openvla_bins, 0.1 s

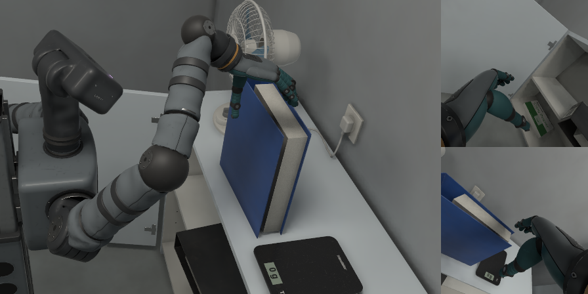R 85 -86 1100, 16 80 57, 94 -30 16, 96, tips 15 -12 123, 21 105 124, 4 106 125, -13 107 122, -28 104 103. L -454 167 1613, 83 32 46, 18 63 -76, 96, tips 15 12 123, 21 -106 124, 4 -107 125, -12 -107 122, -28 -101 104. Camera 1340, 13 -77 -62

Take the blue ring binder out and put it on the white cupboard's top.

128 128 128 128 128 128 255 128 128 128 128 128 128 128 128 128 128 128 128 128 128 128 128 128 128 128 128 128 255 128 128 128 128 128 128 128 128 128 128 128 128 128 128 128
